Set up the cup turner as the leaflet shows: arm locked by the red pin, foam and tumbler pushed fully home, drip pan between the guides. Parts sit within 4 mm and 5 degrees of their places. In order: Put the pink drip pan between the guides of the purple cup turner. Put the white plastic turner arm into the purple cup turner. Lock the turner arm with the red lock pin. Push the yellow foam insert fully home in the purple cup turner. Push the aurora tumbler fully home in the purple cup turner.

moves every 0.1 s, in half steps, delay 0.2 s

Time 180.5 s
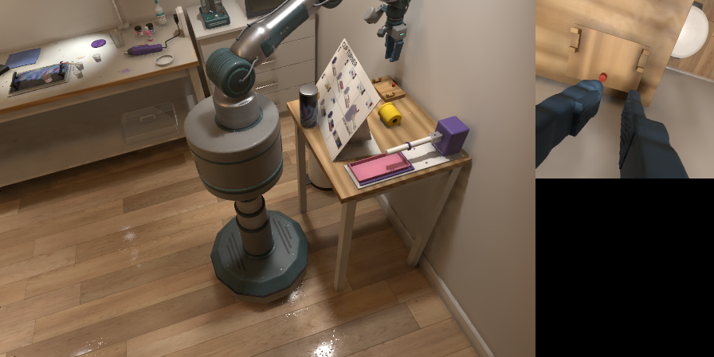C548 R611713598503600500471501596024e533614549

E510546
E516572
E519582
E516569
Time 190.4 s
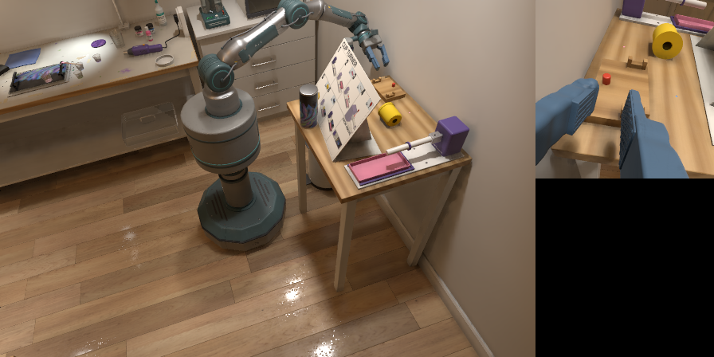C548 R605730606528542414404509473028e509664622

R502490486491496505500
hold
hold
hold
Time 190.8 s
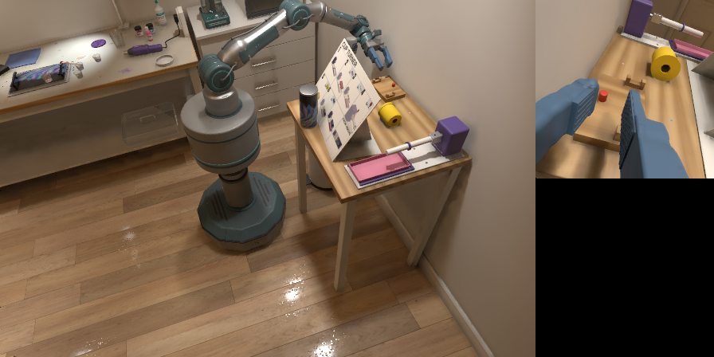C548 R607728602530534411405500468028e511665621

R498498499
hold
R497498501
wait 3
R502502488
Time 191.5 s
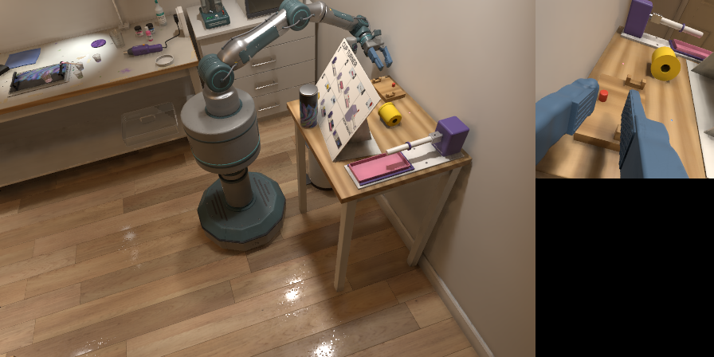C548 R607728603530534411405500468028e511666621

R508508475498502499500
R517514463494502498500
R521516456492502498500
R523516453492504498500
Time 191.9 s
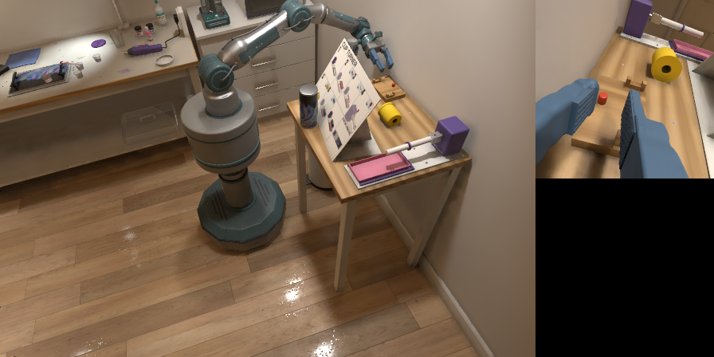C548 R609729599529533410405500469028e511667620

R524518451492504498500
R525520451492502498500
R523516455495502496500
R514508471497502497500
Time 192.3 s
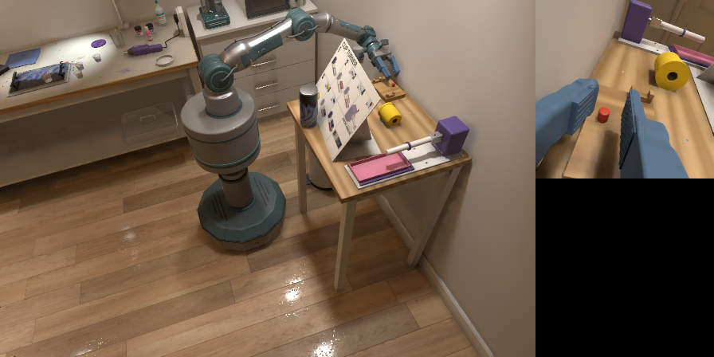C548 R614734590527528408404500472028e516675616

hold
hold
hold
hold
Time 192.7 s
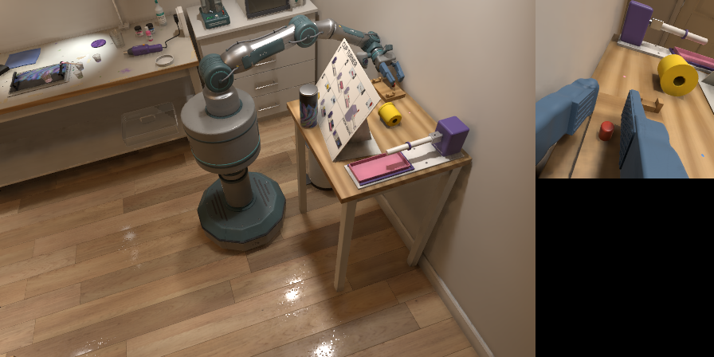C548 R617736585526526407404500473028e518681613

hold
R499498498
R500500494
R501502490498500499500
R501502488
R501500488498500499500
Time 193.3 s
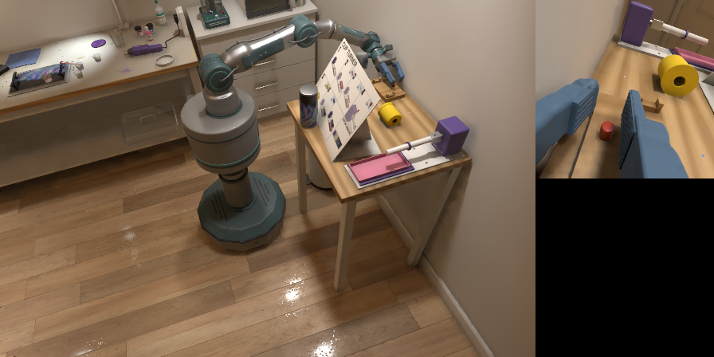C548 R617736585526526407404500473028e518681613

R500498492
hold
R498498499
hold
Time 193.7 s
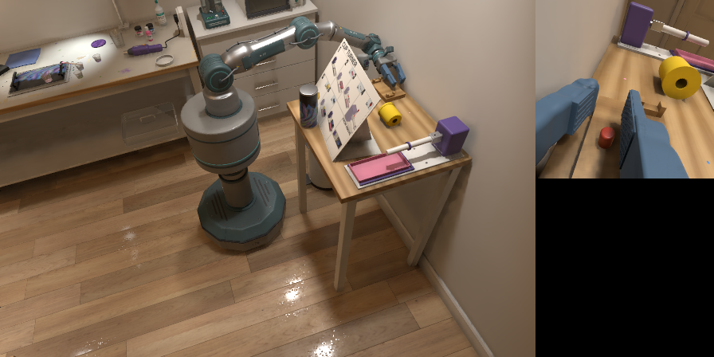C548 R618737582526524407404500473028e519682612

hold
R496498499
R494502498
R494504498
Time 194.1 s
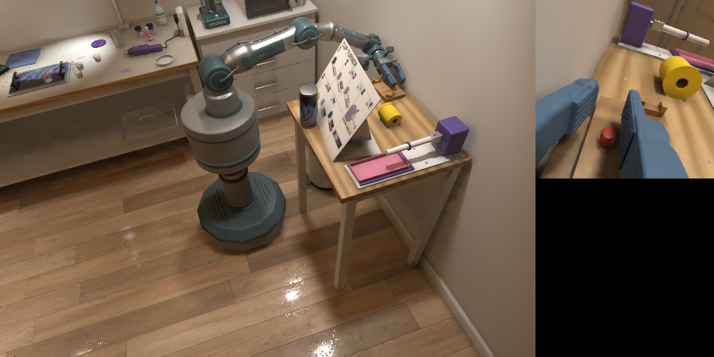C548 R618737582526524407404500473028e519683612

R496506499
R498506499
R498504499
R496502499
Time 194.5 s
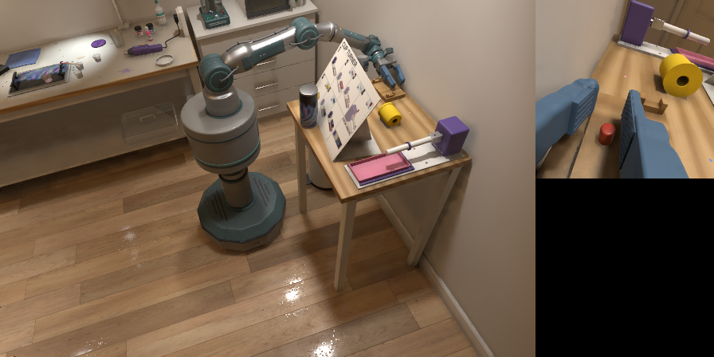C548 R618738582526524407404500473028e519683612

R496502499
R496502499
R496502499
hold
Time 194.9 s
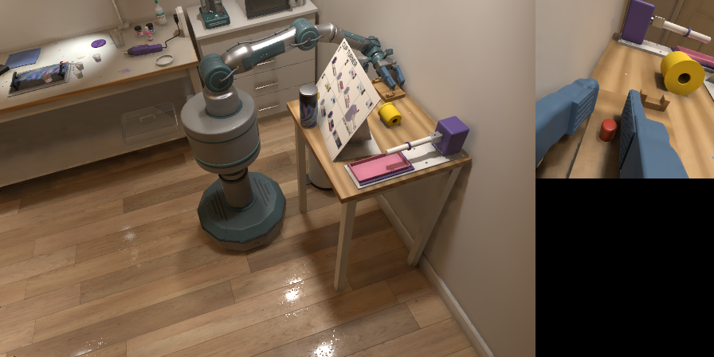C548 R618739582526524407404500473028e519684612

R496500499
R498502499
R496496499
hold
R498496499
hold
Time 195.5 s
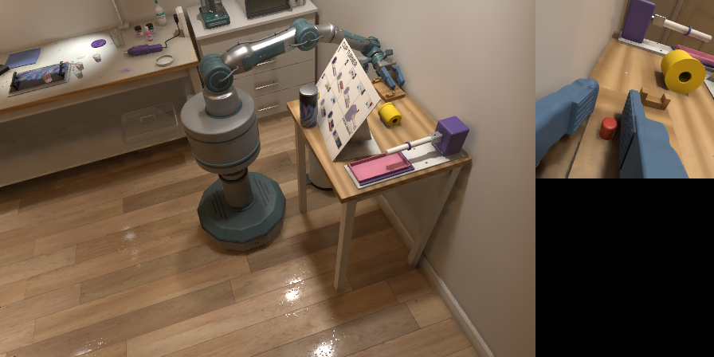C548 R618740582526525407404500473028e519684612

hold
hold
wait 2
R499496502
hold
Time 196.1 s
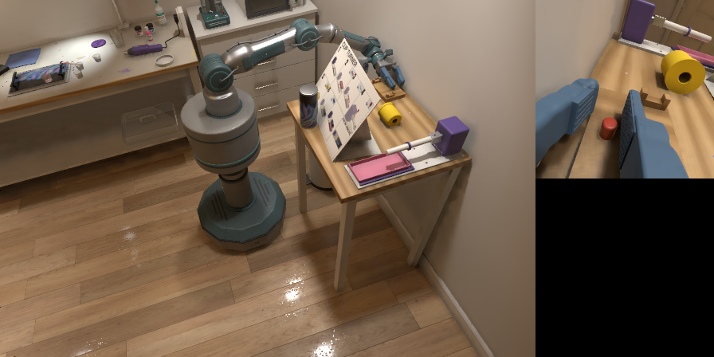C548 R618740582526524407404500473028e519684613

hold
hold
R498498499500500500472
hold
hold
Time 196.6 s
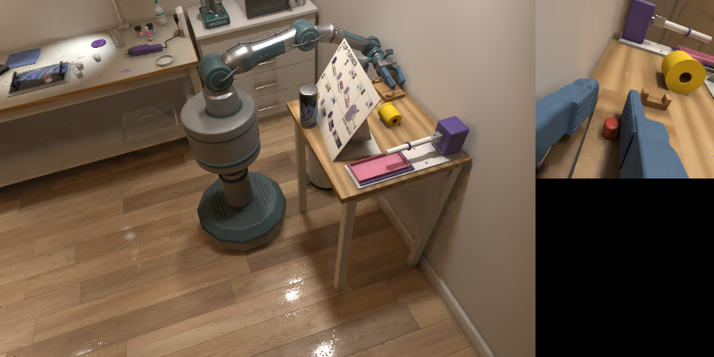C548 R618740583527524407404500473028e519685613

hold
hold
hold
hold
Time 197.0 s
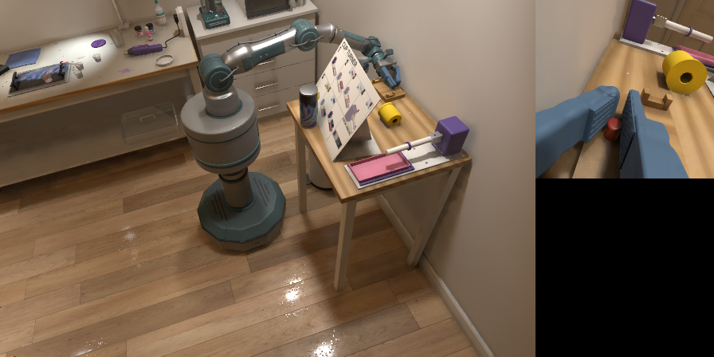C548 R618740583527525407404500472008e519685613

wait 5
R496496499
R496492499
R496488499
R498486499
R498486499
R498486499
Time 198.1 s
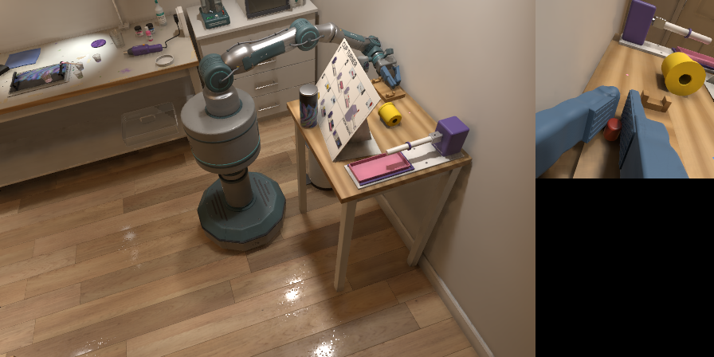C548 R618739583527524407404500472008e519685613

R498488499
hold
R496494499
R496494499
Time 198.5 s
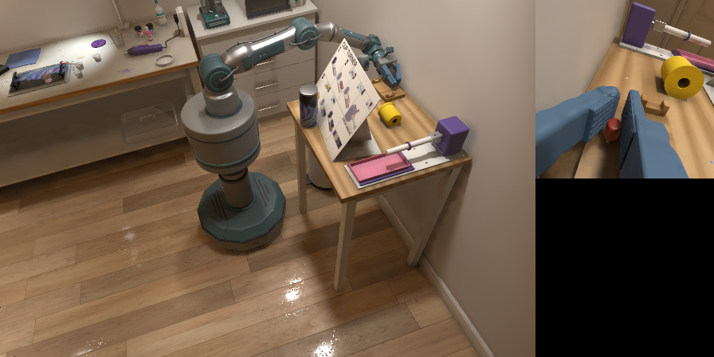C548 R619737583527524407404500472008e519683613

hold
hold
R496494499500500500500
R496492499500496500500
R498490499500494500500
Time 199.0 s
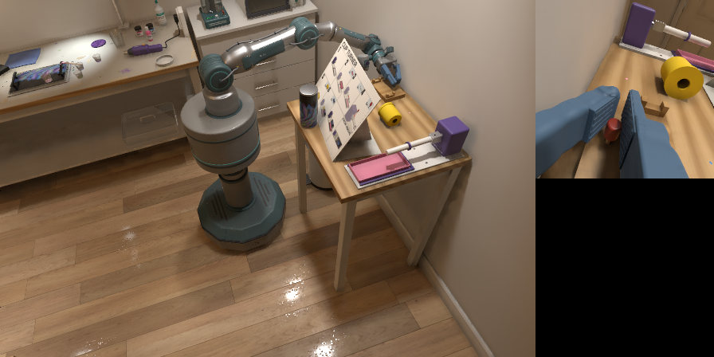C548 R618737583527524407404500472008e519683613

R499488498500494500500
R499486497
R498486499500496500500
R498484499500496500500
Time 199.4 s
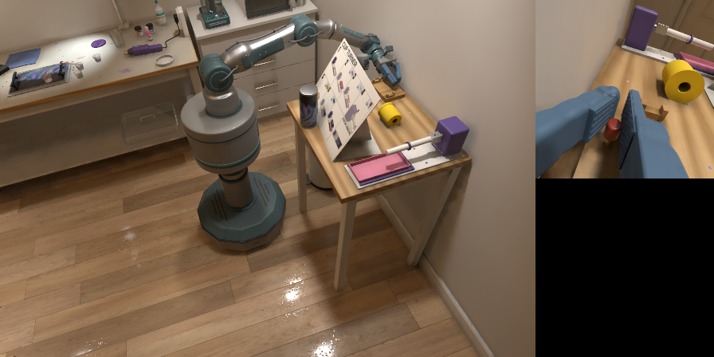C548 R619735583530524408405500469008e518679612

R498480499500494500500
R498480499
R498484499502496501500
R498490499
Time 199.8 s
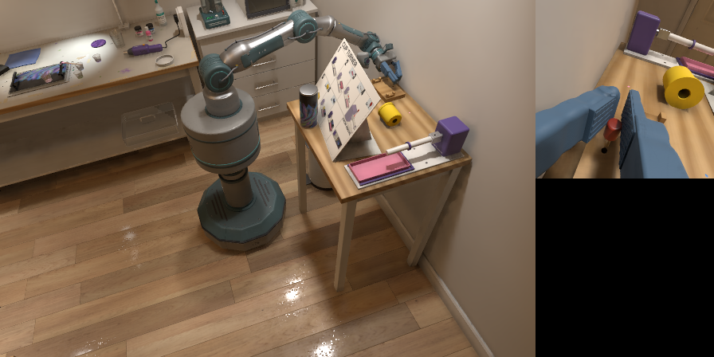C548 R619733583533524409406500466008e517674612

hold
hold
R498496499
R498490499e502504501
R496480499e502494501
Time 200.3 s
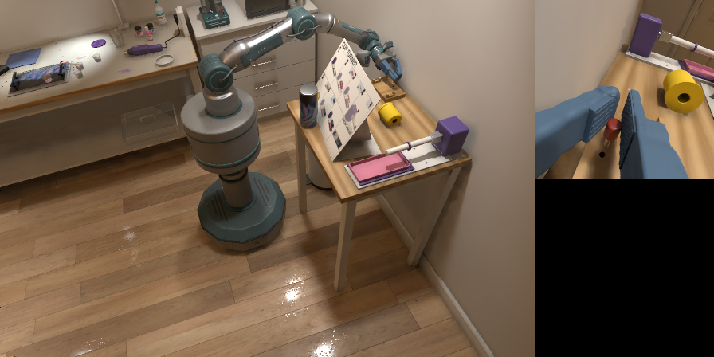C548 R619731583535525410407500464008e517672612

R496470499e502482501
R496462500e504474501
R497452501e504468501
R498446499e502464501
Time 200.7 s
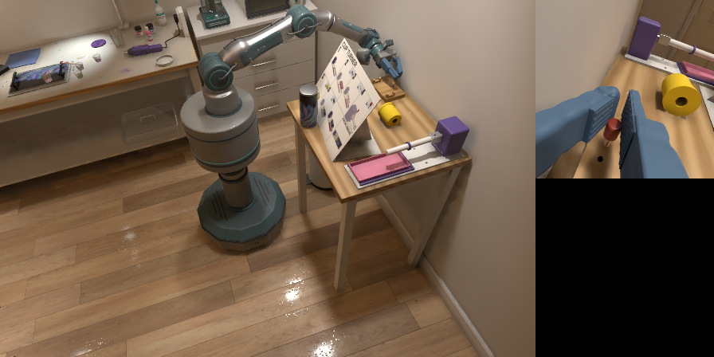C548 R619728583535525410407500464008e517668612

R498444499e502462501
R496446499e502462501
R496454499e504468501
R498458499e504470501
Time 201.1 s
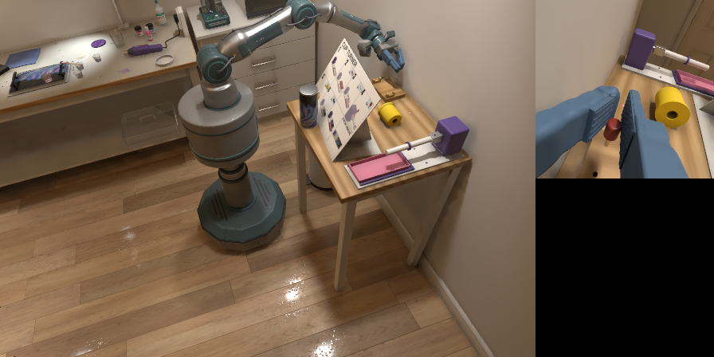C548 R619717583535525410407500464008e516659611

R498456499e504470501
R498452499e502466501
R496452499e502466501
R496454499e502468501
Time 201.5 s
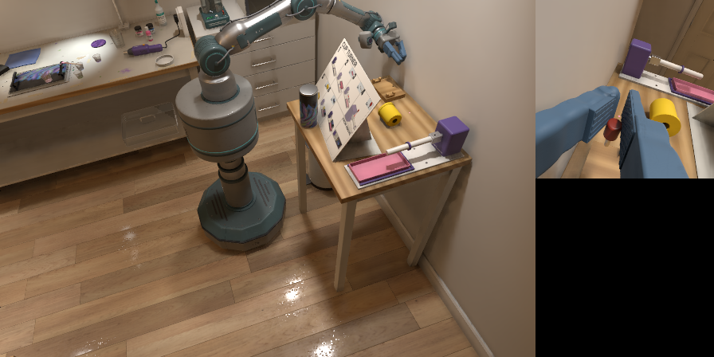C548 R619708583535525410407500464008e516650611

R496458499e504472501
R498458499e504472501
R498456499e504470501
R496454499e504466501
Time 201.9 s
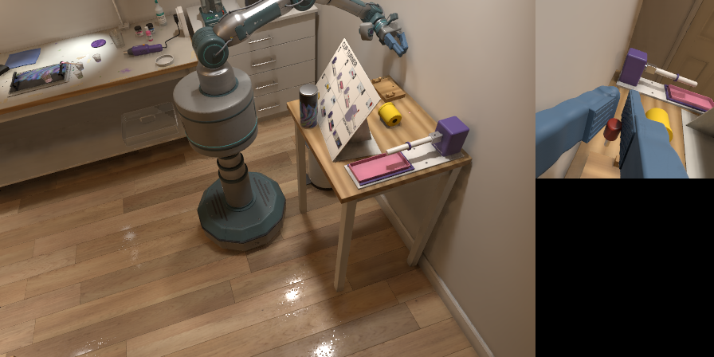C548 R619699583535525410407500464008e516640611

R496452499e504466501
R498450499e502466501
R497452501e504468501
R496450500e504466501
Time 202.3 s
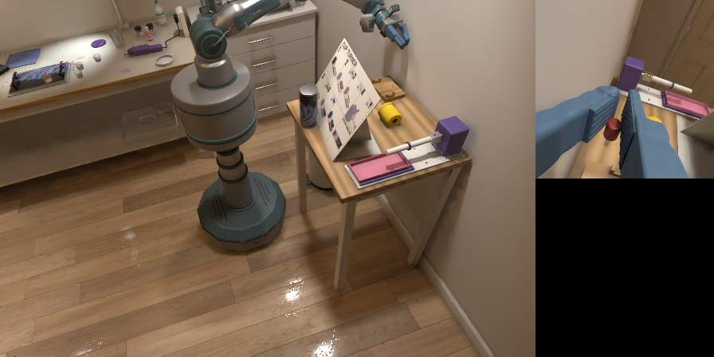C548 R619690583535525410407500464008e516631611

R496452499e504466501
R496452499e504468501
R498456499e504470501
R498458499e504472501
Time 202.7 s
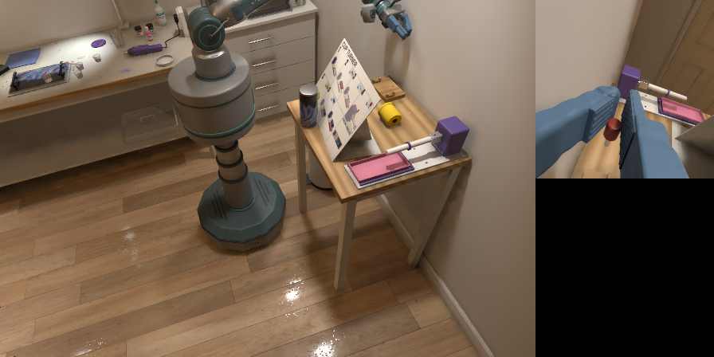C548 R619680583535525410407500464008e516622611

R496464499e506476502
R496474499e504484501
R496486499
hold
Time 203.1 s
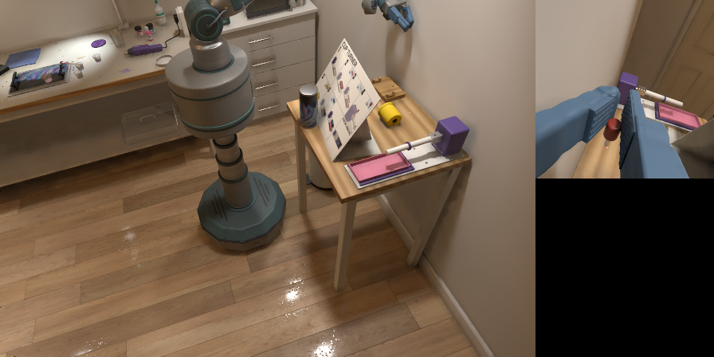C548 R619672583535525410407500464008e517613612

hold
hold
hold
hold
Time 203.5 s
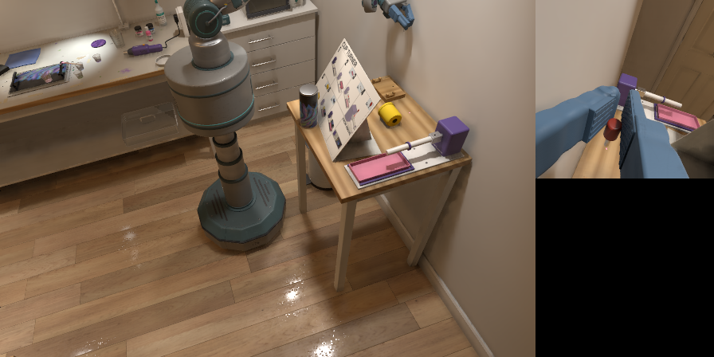C548 R619671583535525410407500464008e517612612

B500498500
B499491500
B498481500
B497471500
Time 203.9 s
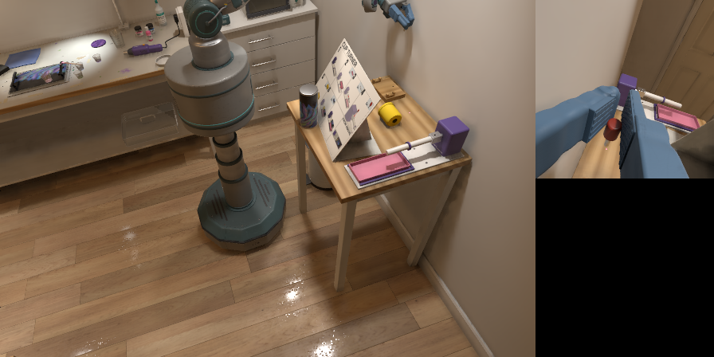C548 R619671582535525410407500464008e517611611

B496462501
B495453501
B494445501
B494439500
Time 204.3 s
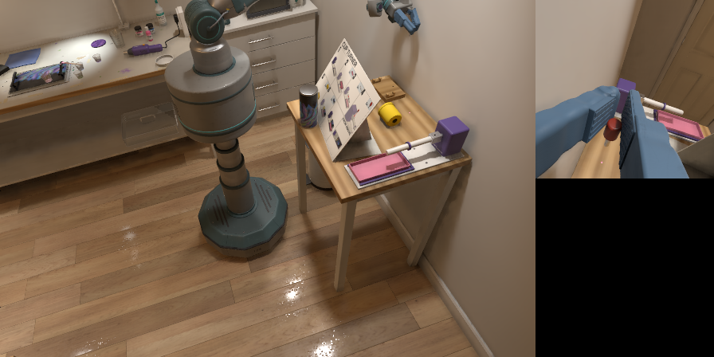C548 R622671570535525410407500464008e519611600

B494435500
B493431501
R498496499 B493429501
B493429501
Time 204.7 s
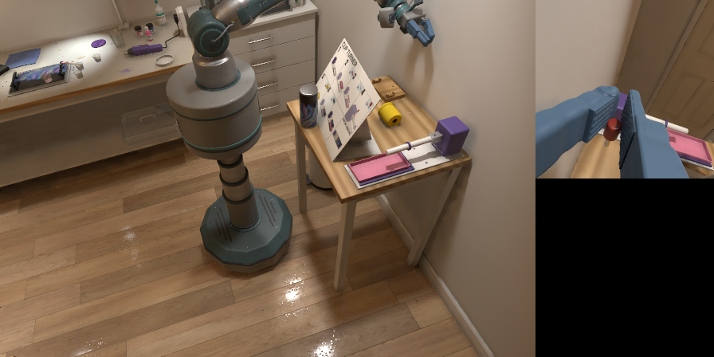C548 R628671545535525410407500464008e525611577

B493430500
B493433500
B493438501
B494444501
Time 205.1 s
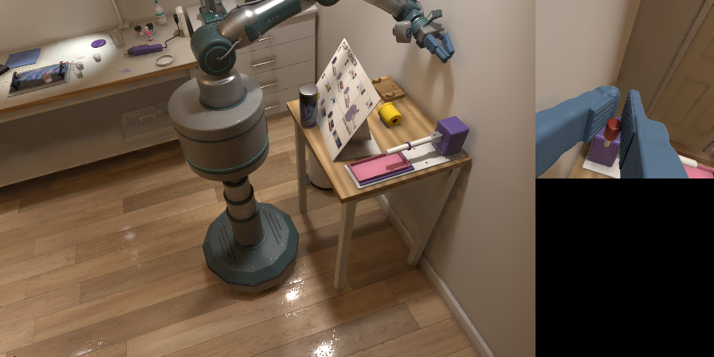C548 R636671516535525410407500464008e532611548

B495450500
B496458500
B496468501
B497478500
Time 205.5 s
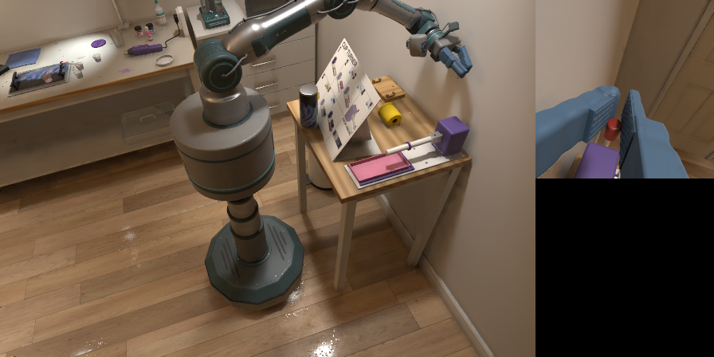C548 R641671494535525410407500463008e538611525

B499488500
hold
R497498503498500499500
hold
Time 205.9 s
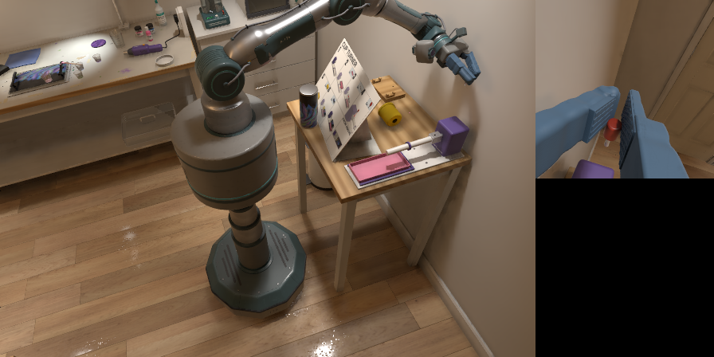C548 R643671487535525410407500463008e540611515

hold
hold
R494498498500494500500
R491498496500486500500
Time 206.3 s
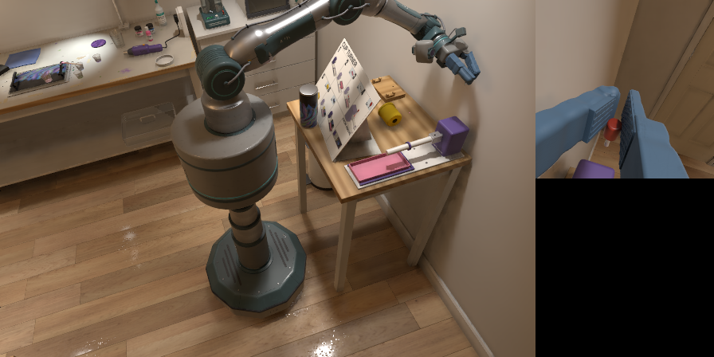C548 R643671487536524410407500463008e540612515

R487494495500476500500
R483494493500472500500
R481496493502470501500
R482498492502468501500
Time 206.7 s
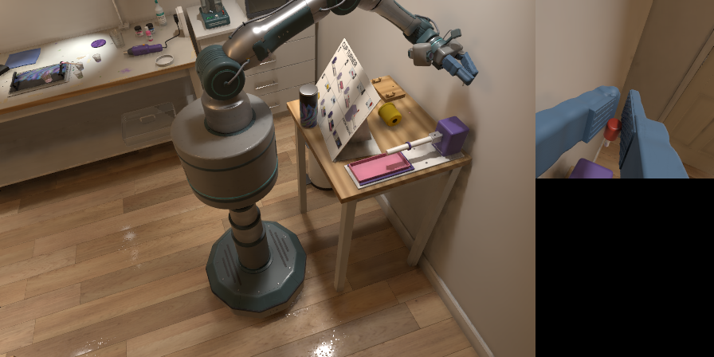C548 R641671487547523415412500452008e538604514

R481496492500468500500
R482496491500468500500
R482496493500470500500
R483496495501470501500
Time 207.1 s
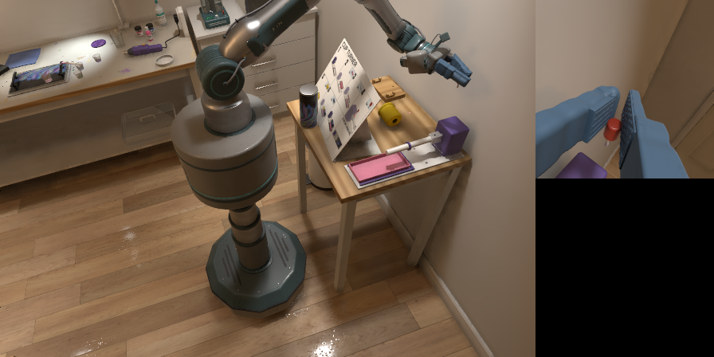C548 R638670485565523428426500433008e532589510

R483498494500468500500
R481498493500468500500
R480498493500468500500
R482494495500470500500
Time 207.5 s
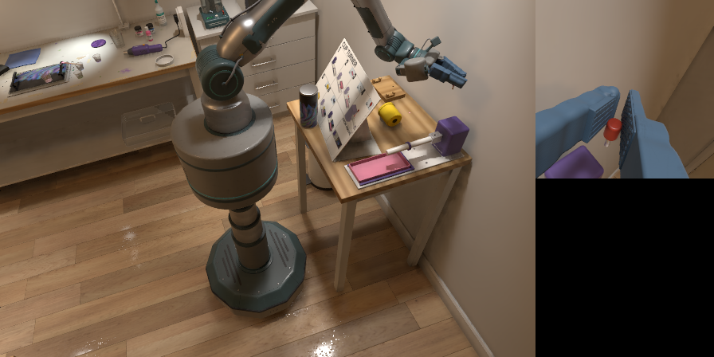C548 R635671484580524445443499418008e528580504

R484496496500474500500
R487498497500482500500
R492498497500490500500
hold
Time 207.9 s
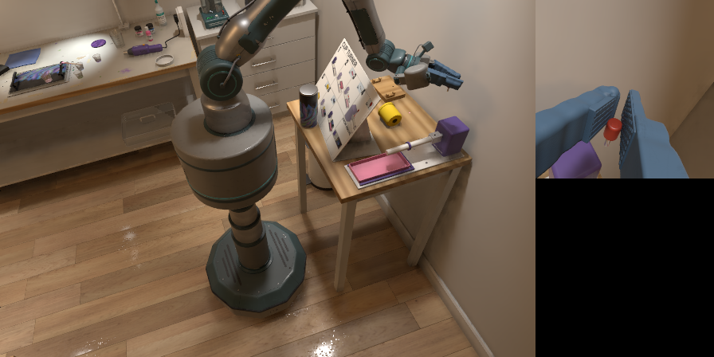C548 R631670483589524462461500408008e525574498

hold
R496496502
hold
R496496502 B500499500
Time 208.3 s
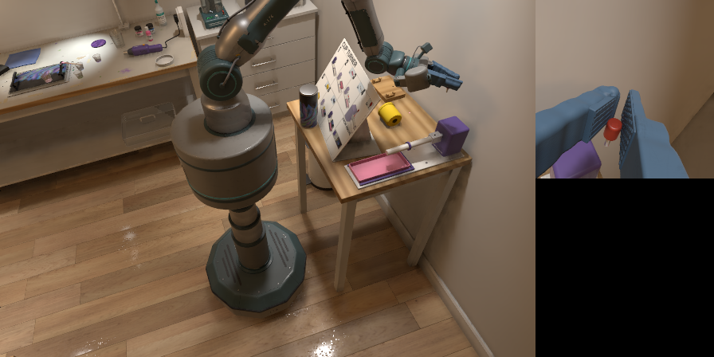C548 R631670483590524464463499407008e524573496

R497496503 B500498500
R496498506 B500497500
R496498506 B500497500
R494498507 B500496500
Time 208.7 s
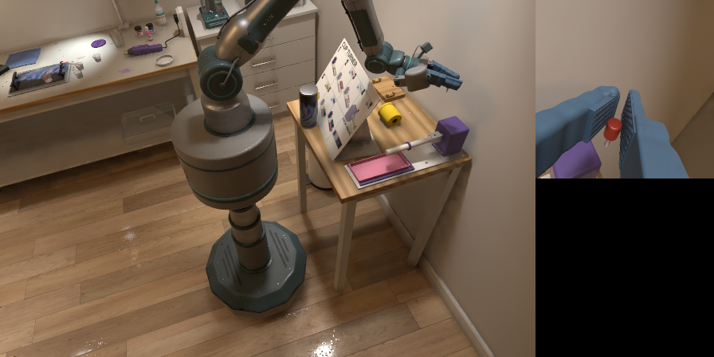C548 R631670483590524464463499407008e524573496

R493496509 B500495500
R494496511 B500495500
R494496511 B500494500
R494498511 B500494500
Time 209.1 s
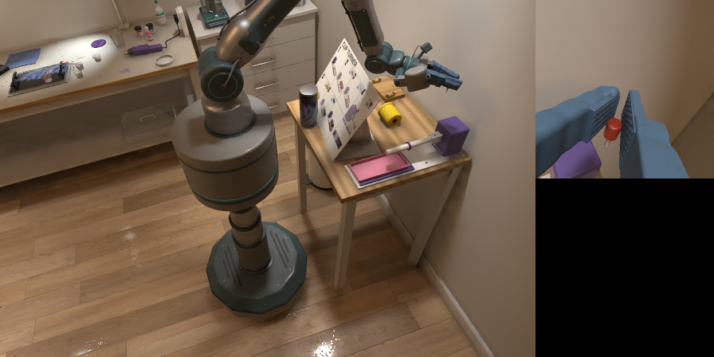C548 R631670483590524464463499407008e525573495

R492498512 B500493500
R493498514 B500492500
R492496516 B500491500
R492496516 B500491500
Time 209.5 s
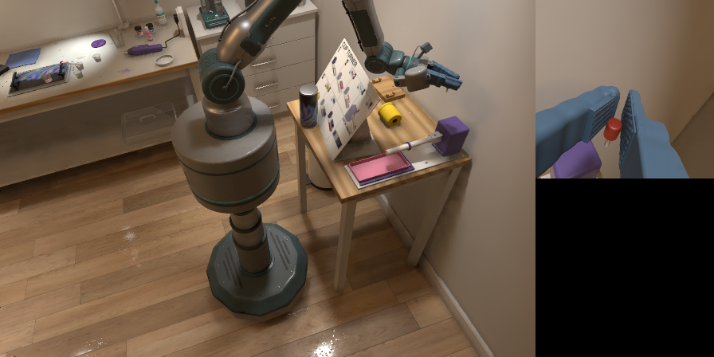C548 R631670483590524464463499407008e525573494

R490496517 B500491500
R491496519 B500490500
R491498521 B500489500
R489498522 B500488500
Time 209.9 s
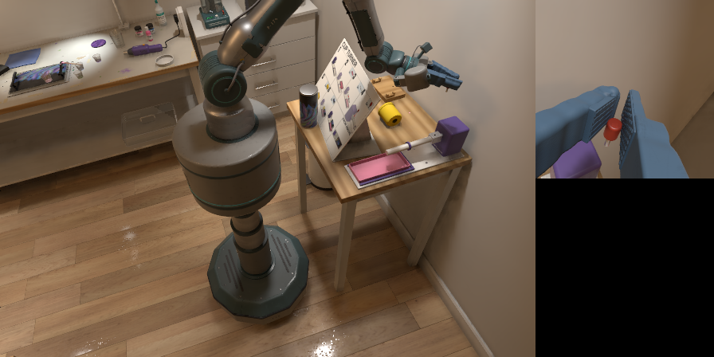C548 R631670483590524464463499407008e526573493

R489498522 B500488500
R490496524 B500488500
R488496524 B500487500
R488496524 B500486500
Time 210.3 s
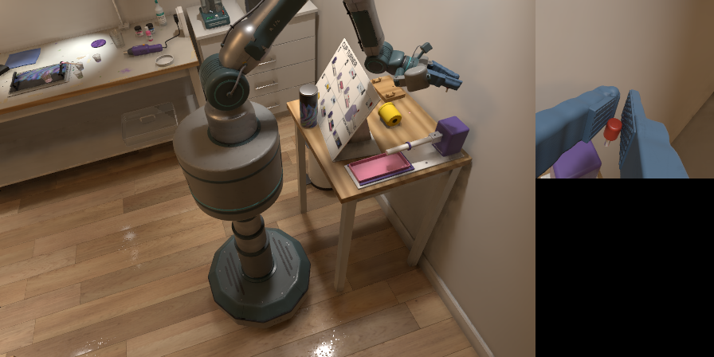C548 R631670483590524464463499407008e526573491

R488498524 B500486500
R489498526 B500486500
R488498529 B500485500
R488496529 B500485500
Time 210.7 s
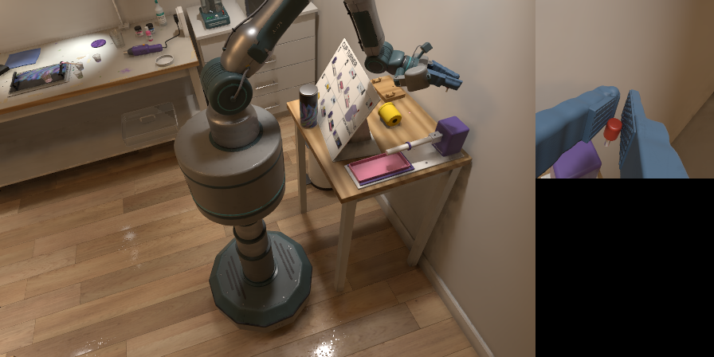C548 R631670483590524464463499407008e527573489

R487498527 B500484500
R486498530 B500484499
R486498530 B500484500
R486496530 B500484500
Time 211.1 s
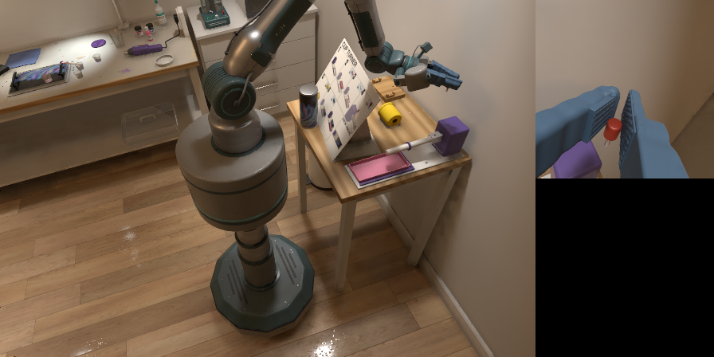C548 R631670483590524464463499407008e528573487

R485498532 B500483500
R487498531 B500482500
R486498530 B500482500
R487496531 B500483500
